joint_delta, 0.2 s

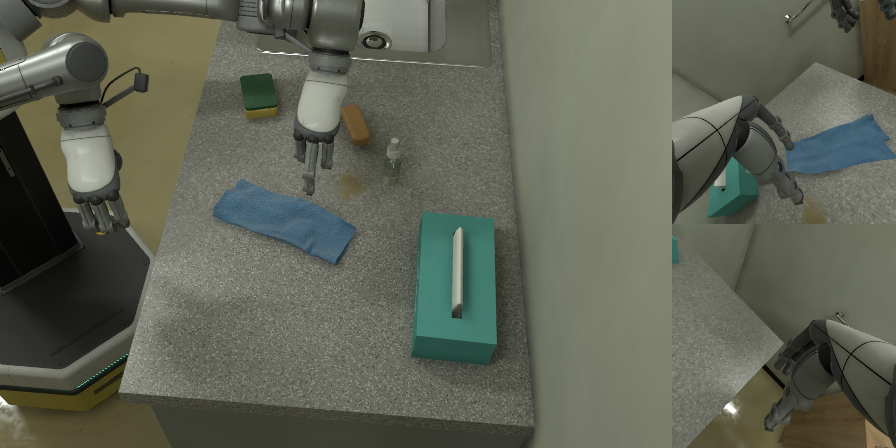R joints 113 25 -81 86 -100 101 -69, 562 85 156, 0 -1 -100, 87 -50 1, 58, tips 8 -12 132, 25 62 135, 7 61 135, -11 62 132. L joints 51 64 -13 97 91 -92 -15, 656 383 155, -1 1 -100, -63 78 2, 76, tips 9 10 133, 24 -51 131, 6 -113 135, -11 -54 128. Torso joints 649. Camera 1247 -91 1003, -44 40 -81, 65 76 2

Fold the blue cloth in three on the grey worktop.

R500500500501500500501504t504523501i500528500m500529500r500523500 L483518517542498508555505t501492501i503453506m500509500r500455505
